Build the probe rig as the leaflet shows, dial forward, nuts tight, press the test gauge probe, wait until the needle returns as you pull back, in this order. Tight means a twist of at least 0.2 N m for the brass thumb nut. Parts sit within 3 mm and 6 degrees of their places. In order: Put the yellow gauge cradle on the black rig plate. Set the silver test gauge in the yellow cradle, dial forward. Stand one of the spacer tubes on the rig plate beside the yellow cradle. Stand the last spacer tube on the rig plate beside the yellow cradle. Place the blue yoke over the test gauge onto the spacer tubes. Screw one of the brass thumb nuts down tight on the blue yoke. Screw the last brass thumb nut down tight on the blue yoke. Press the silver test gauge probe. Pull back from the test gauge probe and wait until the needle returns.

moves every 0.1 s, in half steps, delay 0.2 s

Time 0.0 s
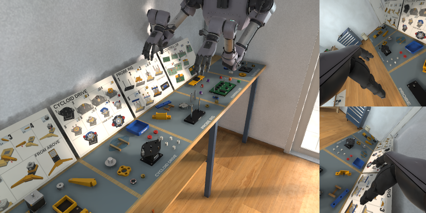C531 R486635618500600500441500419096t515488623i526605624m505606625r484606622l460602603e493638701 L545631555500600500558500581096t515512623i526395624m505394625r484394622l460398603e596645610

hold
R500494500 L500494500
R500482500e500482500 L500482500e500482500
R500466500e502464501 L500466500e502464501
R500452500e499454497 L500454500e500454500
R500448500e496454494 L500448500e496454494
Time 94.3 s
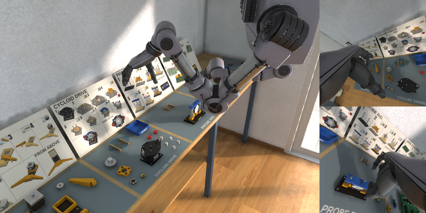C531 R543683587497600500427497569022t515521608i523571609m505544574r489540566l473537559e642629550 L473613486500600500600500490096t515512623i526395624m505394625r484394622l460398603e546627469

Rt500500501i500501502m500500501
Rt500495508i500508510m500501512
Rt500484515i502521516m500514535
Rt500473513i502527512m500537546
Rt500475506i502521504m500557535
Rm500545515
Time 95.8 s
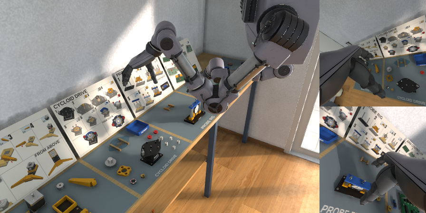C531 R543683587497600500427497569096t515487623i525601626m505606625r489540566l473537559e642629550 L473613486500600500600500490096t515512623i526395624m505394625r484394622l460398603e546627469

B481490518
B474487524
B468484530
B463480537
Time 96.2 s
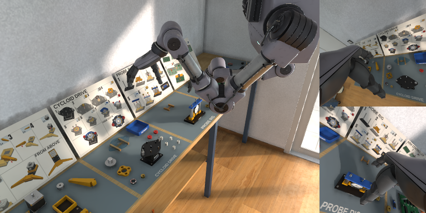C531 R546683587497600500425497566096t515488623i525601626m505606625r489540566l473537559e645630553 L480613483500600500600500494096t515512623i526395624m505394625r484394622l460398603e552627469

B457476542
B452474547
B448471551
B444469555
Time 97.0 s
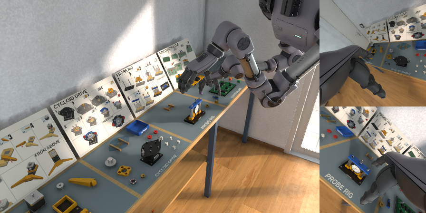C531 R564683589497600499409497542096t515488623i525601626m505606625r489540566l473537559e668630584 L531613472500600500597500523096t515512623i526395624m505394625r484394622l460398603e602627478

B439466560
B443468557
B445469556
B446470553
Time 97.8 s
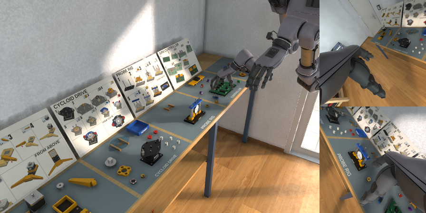C531 R585683601497600498400497508096t515488623i525601626m505606625r489540566l473537559e684630630 L592613478500600500584500554096t515512623i526395624m505394625r484394622l460398603e658627508

B472485527
B479489520
B486493514
B494497506
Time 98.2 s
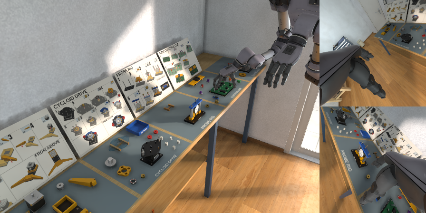C531 R589683605497600498400497499096t515488623i526601626m505606625r489540566l473537559e686630645 L609613484500600500578500562096t515512623i526395624m505394625r484394622l460398603e672627521

hold
hold
hold
hold
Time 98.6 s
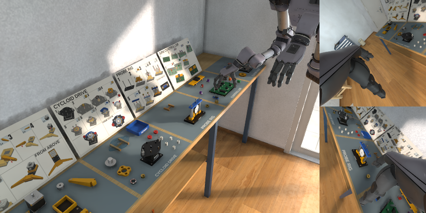C531 R590683605497600498400497497096t515488623i526602626m505606625r489540566l473537559e686629649 L612613485500600500577500563096t515512623i526395624m505394625r484394622l460398603e675627524

hold
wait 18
R485510506500508500500t500508502i500499500m500497500
R468526513501520498500t500512502i500496500m500494500
R440558522501536498500t500513501i499494499m500491500
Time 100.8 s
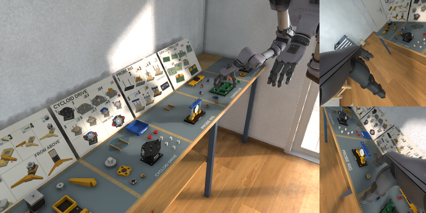C531 R590684606498600498400497498096t515488623i526602626m505606625r489540566l473537559e686629649 L612613485500600500577500563096t515512623i526395624m505394625r484394622l460398603e675627524

R420586530501548498500t500512500i500495499m500490500
R413596534503552497500t500510500i500496498m500489500
R422594531503548497500t500510500i500495499m500489500
R447576518503534499500t500510500i499493500m500489500
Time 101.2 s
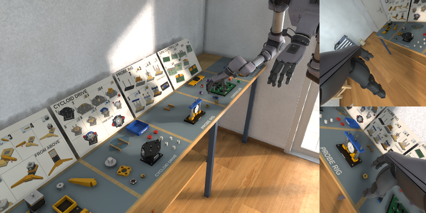C531 R574701612500600499405500531072t515506625i525592626m505593625r489540566l473537559e666636647 L612613485500600500577500563096t515512623i526395624m505394625r484394622l460398603e675627525

R473552510502518501500t500511500i499491500m500490500
R492532504t500508500i499490500m500490500
R498518499t500502500i499489500m500495500
R501510498t500502500i500495500m500495500
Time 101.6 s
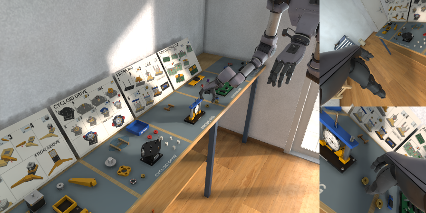C531 R566713615500600500411500546047t515518625i524582626m505580625r489540566l473537559e656639641 L612613485500600500577500563096t515512623i526395624m505394625r484394622l460398603e675627525

Ri500495500m500496500
Rt500503499i500498499m500498499
Rt500501500i500498500m500499500
Rm500499500
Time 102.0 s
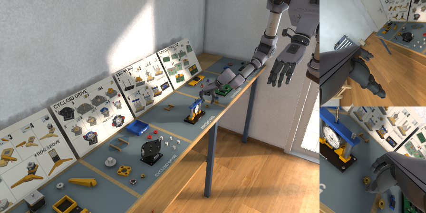C531 R566714615500600500411500546040t515520625i523575626m505574625r489540566l473537559e656639640 L612613485500600500577500563096t515512623i526395624m505394625r484394622l460398603e675627525

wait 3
R499504502500508500500
R499510502500516500500
R500522500500514500500
R500532500500508500500
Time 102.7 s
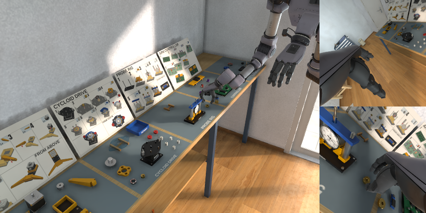C531 R566715615500600500413500550038t515520625i523574626m505573625r489540566l473537559e656639640 L612613485500600500577500563096t515512623i526395624m505394625r484394622l460398603e675627524

R500530500
R501520498
R500512500
hold
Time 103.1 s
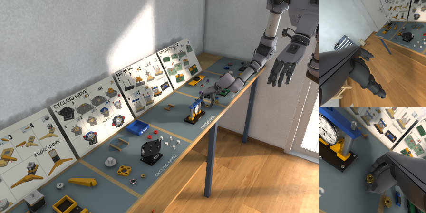C531 R566721615500600500416500554038t515520625i523574626m505573625r489540566l473537559e654640636 L612613485500600500577500563096t515512623i526395624m505394625r484394622l460398603e675627525

hold
Rt500502500i500498500m500499500
Rt500506500i499494500m500495500
hold
Rt500505500i499494500m500495500
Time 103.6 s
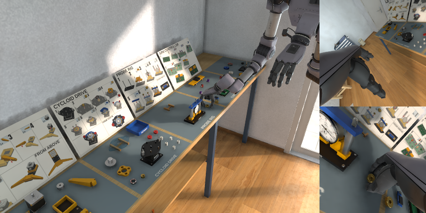C531 R566722615500600500416500554036t515522625i523572626m505573625r489540566l473537559e653640636 L612613485500600500577500563096t515512623i526395624m505394625r484394622l460398603e675627525

Rt500505500i499494500m500495500
Rt500505500i499494500m500495500
Rt500500499m500495500
Rt500500499i500499499m500495500
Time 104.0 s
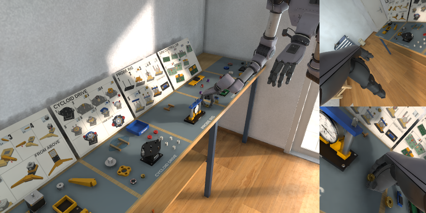C531 R566722615500600500416500554024t515527625i522565626m505567625r489540566l473537559e654640636 L612613485500600500577500563096t515512623i526395624m505394625r484394622l460398603e675627524

Rt500505499i500496499m500500499
Rt501512498i500495499m500500499r500500498l500501499
Rt501513498i500494499m500499499r500500497l500500497
Rm500496499r500500497
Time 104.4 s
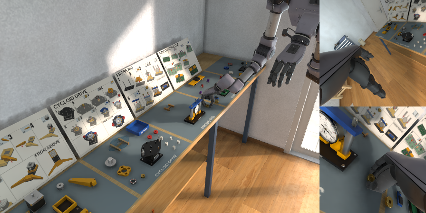C531 R566722615500600500416500554021t515527624i522563626m505563625r489540566l473537559e654640636 L612613485500600500577500563096t515512623i526395624m505394625r484394622l460398603e675627524

Rt502509498r500500497l500500498
Ri499493498r500500497l500500498
Rr500500497l500500498
R500498500
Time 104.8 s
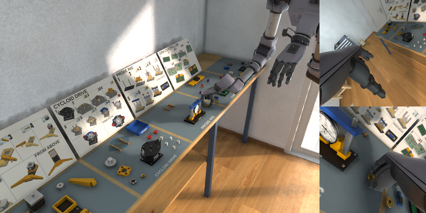C531 R566722615500600500416500554019t514529625i522564626m505564625r489540562l473537556e654640636 L612613485500600500577500563096t515512623i526395624m505394625r484394622l460398603e675627524

R500492500t501510497r500501497l500501498
R500480500
R500462500
R496444494498498499500r500501498l500501498
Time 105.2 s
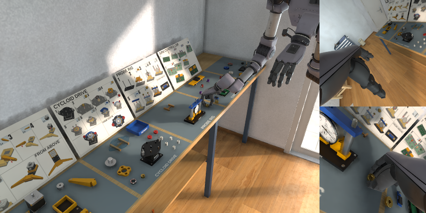C531 R566720615500600500416500554019t515529625i522564626m505563625r488541558l473538553e654640637 L612613485500600500577500563096t515512623i526395624m505394625r484394622l460398603e675627524

R485424482500490500500
R473408466500482500500
R458400444498470499500
R444398428499460497500
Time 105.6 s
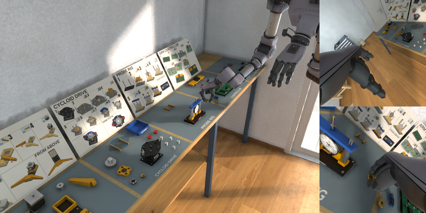C531 R564706612500600500413500550019t515529624i522563626m505563625r488542556l472539551e655639639 L612613485500600500577500563096t515512623i526395624m505394625r484394622l460398603e675627524

R436408420501456498500
R434428414498454499500
R436466415498454499500
R438498420497456501500
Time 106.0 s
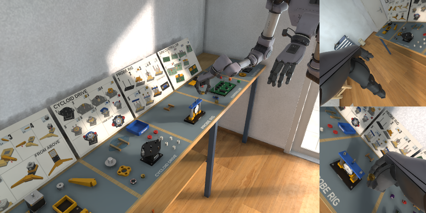C531 R553687599501600499403501526019t515529624i522563626m505563625r488542556l472539551e647640635 L612613485500600500577500563096t515512623i526395624m505394625r484394622l460398603e675627525

R448518430497462501500
R457528446497470501500
R475528466498482499500
R489522484500490500500
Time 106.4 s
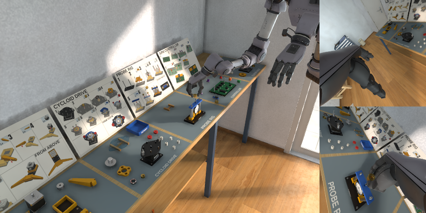C531 R540684581501600498400501494019t515529624i522563626m505563625r488542556l472539551e635640624 L612613485500600499577500563096t515512623i526395624m505394625r484394622l460398603e675627525

R497520495
R500518500
R500512500
R500506500
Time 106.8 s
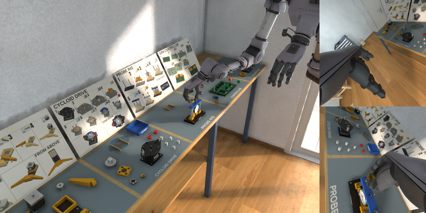C531 R536690576502600498401501484019t515529624i522563626m505563625r488542556l472539551e631639620 L612613485500600500577500563096t515512623i526395624m505394625r484394622l460398603e675627525

R500504500
hold
hold
hold
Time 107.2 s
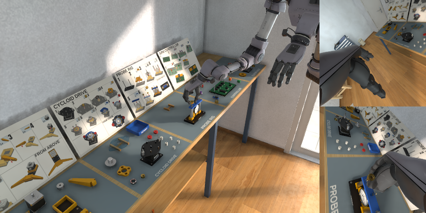C531 R536691576501600498401501484019t515529624i522563626m505563625r488542556l472539551e631639620 L612613485500600500577500563096t515512623i526395624m505394625r484394622l460398603e675627524

hold
hold
Rt502509498m500496498r500501500l500501499
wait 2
R500500500497500501500
R502502501495500503500
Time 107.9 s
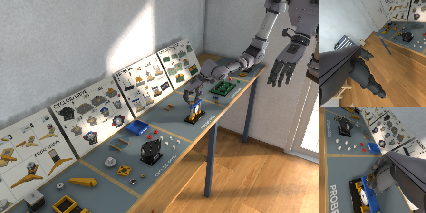C531 R536691576501600498401501484019t515529624i522563626m505563625r488543556l472540550e631639620 L612613485500600500577500563096t515512623i526395624m505394625r484394622l460398603e675627524

R502504501497500503500
R500506500
R500508500
R500510500
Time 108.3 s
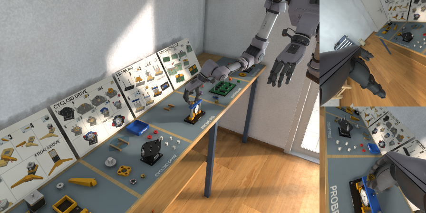C531 R536692576500600496401499484019t515529624i522563626m505563625r488543556l472540550e632639621 L612613485500600500577500563096t515512623i526395624m505394625r484394622l460398603e675627524

R500510500
R500512500
R500510500
hold
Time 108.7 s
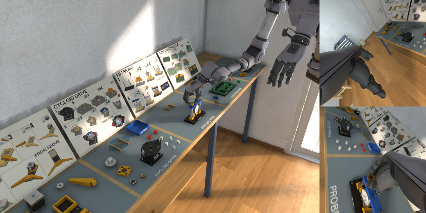C531 R536694576500600496401499484019t515529624i522563626m505563625r488543556l472540550e632639621 L612613485500600500577500563096t515512623i526395624m505394625r484394622l460398603e675627524

hold
R500502500500516500500
R500502500500534500500
R502502501500548500500
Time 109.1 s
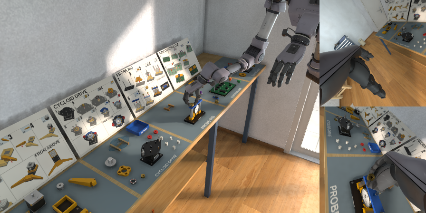C531 R536695576500600496401499484019t515529624i522563626m505563624r488543556l472540550e632639621 L612613485500600500577500563096t515512623i526395624m505394625r484394622l460398603e675627525

R500502500500560500500
R500502500500566500500
R500500500500570500500
R500502500502566501500
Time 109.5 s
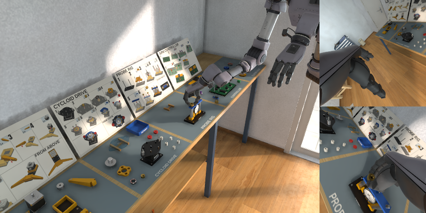C531 R536695576498600496402499518019t515529624i522563626m505563624r488543556l472540550e633639613 L612613485500600500577500563096t515512623i526395624m505394625r484394622l460398603e675627525

R500502500503554499500t501507499i500495499m500498500
R500500500501534498500t500503500i500499500m500499500
R499502504t501500500i500501500m500501500
R496502505503502499500t501500500
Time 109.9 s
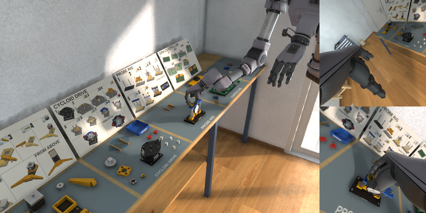C531 R536695576497600497421499562019t515529625i522563626m505563625r488543556l472540550e628636603 L612613485500600500577500563096t515512623i526395624m505394625r484394622l460398603e675627525

R491502508t501500500i500501500m500501500
R489502509503500497500t500500499i500502500m500502500
R488502511t500500499i500504500m500503500
R488500511501500498500t500499499i501508500m500507500r500499503l500499503
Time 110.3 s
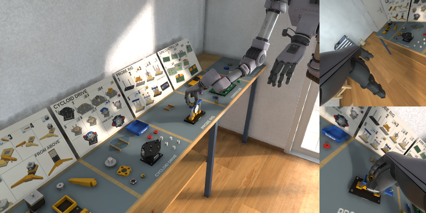C531 R535695577497600498425499566024t515525625i522564626m505564625r488543556l472540550e626635602 L612613485500600500577500563096t515512623i526395624m505394625r484394622l460398603e675627525

R488500511503500499500t501497499i501510500m500510501r500499505l500499504
R478500509503500499500t501496499i501510500m500512501r500499505l500499505
R468500508t501495498i501510499m500512500r500499505l500499505
R466500508t501496499i501509500m500510500r500499504l500499504
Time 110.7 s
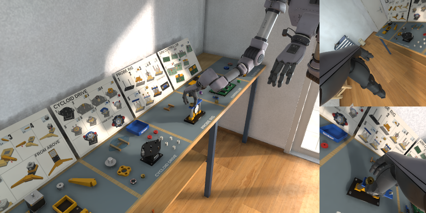C531 R533696579500600499425500566046t514513625i523574626m505573625r488542560l473539554e622634601 L612613485500600500577500563096t515512623i526395624m505394625r484394622l460398603e675627524

R472498509t502501500m500505500r500499504l500499503
R479498518t500504500i500503500
R486500523t499506500
R496500526t496507500
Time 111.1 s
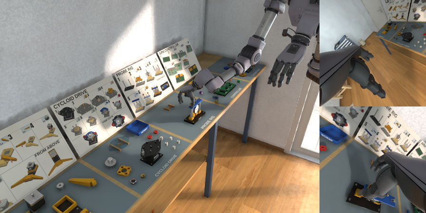C531 R528696579500600499425501566066t517503624i524584626m505584625r489541565l473538558e618632601 L612613484500600500577500563096t515512623i526395624m505394625r484394622l460398603e675627524

R504500527t494509500
R515502526t493508500
R522504522t491507500
R527504515t487504500
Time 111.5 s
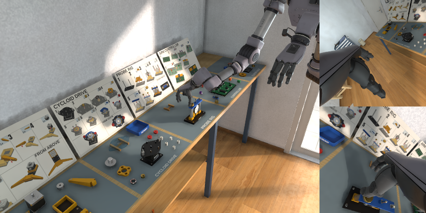C531 R526695583499600499426500567064t524506624i524584625m505584625r489541566l473538559e617632603 L611612484500600500577500563096t515512623i526395624m505394625r484394622l460398603e675627524

R530506506t485497500
R527508488t486491500
R518508479t490487500
R507504473t495485500
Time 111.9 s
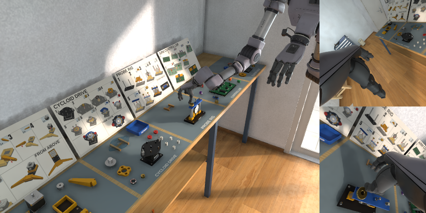C531 R529695586499600500426499567048t516521623i524585625m505584625r489541566l473538559e621634606 L611613485500600500577500563096t515512623i526395624m505394625r484394622l460398603e675627525

R496498475t499489500
R487498483t502494500
R483500488t505498501
R480498497t507502501
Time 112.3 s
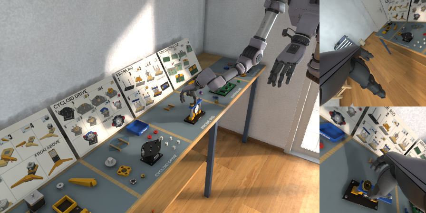C531 R531696581500600500425500566065t505504623i524585625m505584625r489541566l473538559e621633602 L612613485500600500577500563096t515512623i526395624m505394625r484394622l460398603e675627525

R477498505t509505501
R479498512t510509501
R482498521t508512501
R492500529t504513500
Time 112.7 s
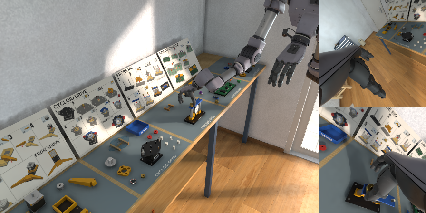C531 R528696579500600499425501566071t512498624i524585625m505584625r489541566l473538559e618632601 L612613484500600500577500563096t515512623i526395624m505394625r484394622l460398603e676627524

R503500528t499514500
R515502526t496512500
R520504522t491509500
R525504515t487503500
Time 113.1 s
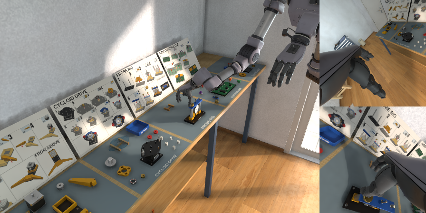C531 R526695583499600499425500567060t526510624i524585625m505584625r489541566l473538559e618633604 L611612484500600500577500563096t515512623i526395624m505394625r484394622l460398603e675627524

R527506501t490496501
R525506487t492491501
R519506481t495487501
R511506474t497483501
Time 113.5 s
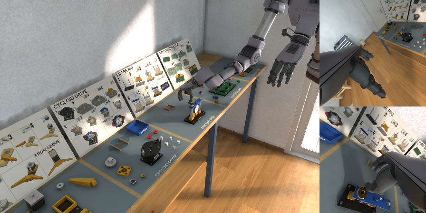C531 R529695586499600500425500566047t516523623i524585625m505584625r489541566l473538559e621634606 L611613485500600500577500563096t515512623i526395624m505394625r484394622l460398603e675627525

R501504473t501481500
R496502480t504484500
Rt507491500
R499498497500500500500t508497500
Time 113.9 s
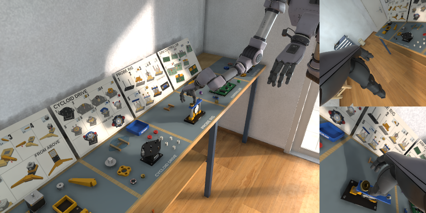C531 R532696581500600500425500566063t506506624i524585625m505584625r489541566l473538559e622634603 L612613485500600500577500563096t515512623i526395624m505394625r484394622l460398603e676627525

Rt507501500
Rt504505501
Rt501507501
R498500499t499508501
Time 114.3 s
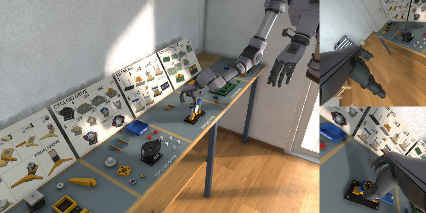C531 R531696580500600500424500566068t516501624i524585625m505584625r489541566l473538559e622634602 L612613485500600500577500563096t515512623i526395624m505394625r484394622l460398603e675627524

R491500497t499508500
R482500496t500509500
R478500501t501509500
R478498508t502511500
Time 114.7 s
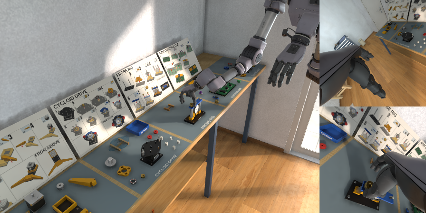C531 R530696579500600499424501566066t514503624i524585625m505584625r489541566l473538559e620633601 L612613485500600500577500563096t515512623i526395624m505394625r484394622l460398603e675627524

R480498516t501513500
R484500524t500515500
R494500530t497515500
R505502529t494512500
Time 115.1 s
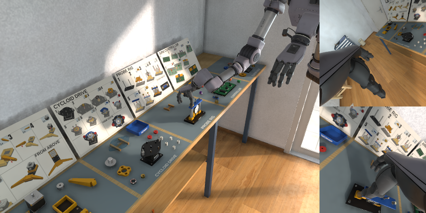C531 R527696580500600499425501566065t519505624i524585625m505584625r489541566l473538559e618632601 L612613484500600500577500563096t515512623i526395624m505394625r484394622l460398603e675627524

R516504522t492505500
R521504513t494498500
R522502503t497494500
R522502497t498491500
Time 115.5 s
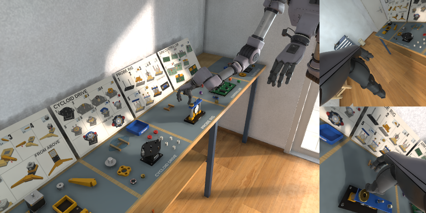C531 R528696585500600500425500566048t515521624i524585625m505584625r489541566l473538559e619633605 L612613485500600500577500563096t515512623i526395624m505394625r484394622l460398603e675627524

R517502487t500489500
R513502479t501487500
R504502474t503487500
R494500475t504489500
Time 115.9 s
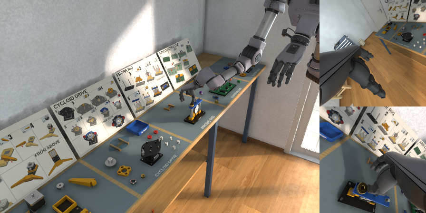C531 R532696585500600500425500566053t511517624i524585625m505584625r489541566l473538559e622635606 L612613485500600500577500563096t515512623i526395624m505394625r484394622l460398603e675627524

R484498480t506494501
R479498487t507499501
R476498496t506502501
R477498505t504505501
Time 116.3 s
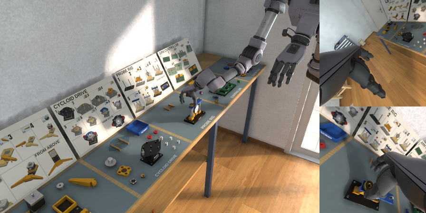C531 R530696580500600500424500565069t514501624i524585625m505584625r489541566l473538559e620633601 L612613485500600500577500563096t515512623i526395624m505394625r484394622l460398603e675627525

R483498513t502508501
R489500520t500510500
R496500524t498511500
R504500527t496512500
